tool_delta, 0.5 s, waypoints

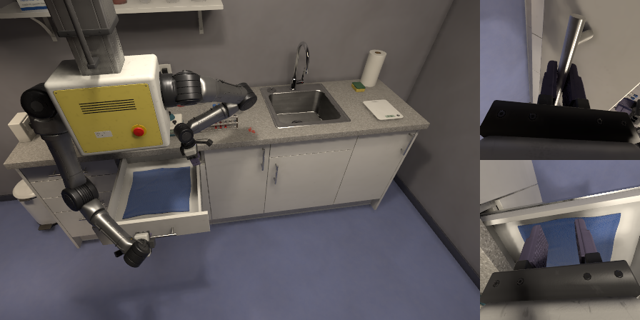R -220 909 994, 21 98 3, 15 0 -99, 40. L -415 1071 656, -12 61 78, -9 -79 61, 12. Base. Camera 1864, 0 68 74, 100 0 0

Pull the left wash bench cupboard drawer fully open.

R500500500500500500500 L500499499500500500524 B500500500
